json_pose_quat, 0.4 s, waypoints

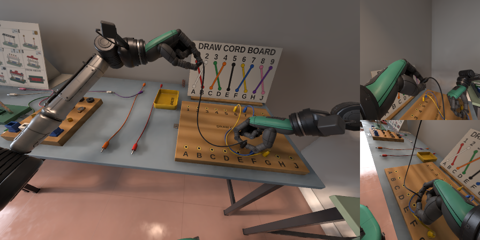R 392 -272 853, -11 33 -94, 92 40 3, 2, tips 18 33 107, 22 55 110, 7 45 62, -10 43 56, -22 41 50. L 549 -133 1052, -36 -81 -47, -47 59 -66, 1, tips 16 -35 124, 16 -57 126, 7 -45 63, -10 -43 56, -22 -42 50. Base. Camera 215 -18 1163, 70 -18 -69, -19 -98 6
{"right": {"position": [0.392, -0.272, 0.853], "rotation": [0.140, -0.536, -0.825, -0.112], "gripper": 0.002, "thumb": [0.018, 0.033, 0.107], "index": [0.022, 0.055, 0.110], "middle": [0.007, 0.045, 0.062], "ring": [-0.010, 0.043, 0.056], "little": [-0.022, 0.041, 0.050]}, "left": {"position": [0.549, -0.133, 1.052], "rotation": [0.281, 0.131, -0.846, 0.433], "gripper": 0.001, "thumb": [0.016, -0.035, 0.124], "index": [0.016, -0.057, 0.126], "middle": [0.007, -0.045, 0.063], "ring": [-0.010, -0.043, 0.056], "little": [-0.022, -0.042, 0.050]}, "base": [0.000, 0.000, 0.000]}

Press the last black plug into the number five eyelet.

{"right": {"position": [0.388, -0.267, 0.850], "gripper": 0.000, "thumb": [0.019, 0.044, 0.101], "index": [0.021, 0.043, 0.102], "middle": [0.007, 0.044, 0.063], "little": [-0.022, 0.042, 0.050]}, "left": {"rotation": [0.278, 0.129, -0.849, 0.431], "gripper": 0.000, "thumb": [0.018, -0.047, 0.120], "index": [0.018, -0.046, 0.122], "little": [-0.021, -0.041, 0.051]}}
